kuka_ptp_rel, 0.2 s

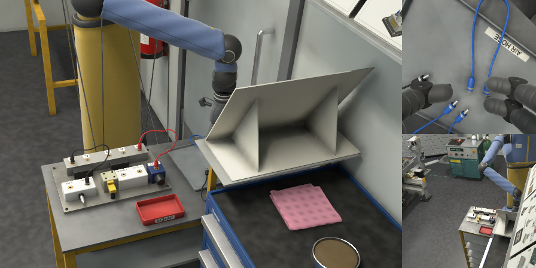R joints 81 24 -103 79 -71 -6 34, 851 -112 66, 2 1 -100, -34 94 0, 40, tips 0 -32 158, 15 30 160, -15 31 160. Torso joints 908. Base. Camera 1937 -1087 1116, -63 52 -57, 60 80 6

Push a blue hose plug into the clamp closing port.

PTP_REL {A1 -1.10, A2 -0.65, A3 -0.21, A4 -1.56, A5 0.87, A6 -0.22, A7 -0.99}
GRIP(39.9)
